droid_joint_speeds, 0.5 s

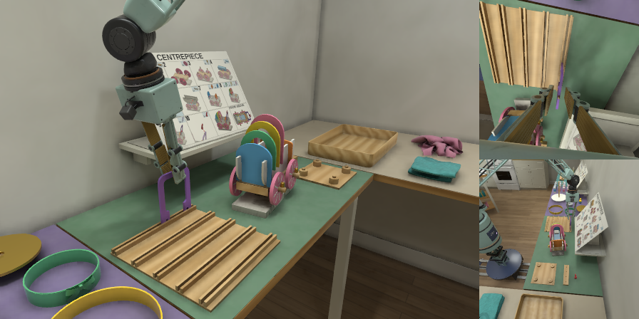R joints -19 54 79 -18 53 -61, 910 217 148, 1 -26 -97, 100 4 0, 32. Torso joints 192. Base. Camera 302 731 462, 57 -75 -34, -80 -61 0

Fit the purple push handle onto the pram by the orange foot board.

[0.00, 0.00, 0.00, 0.00, 0.00, 0.00, 1.00, 0.000, 0.000, 0.000, 0.000]
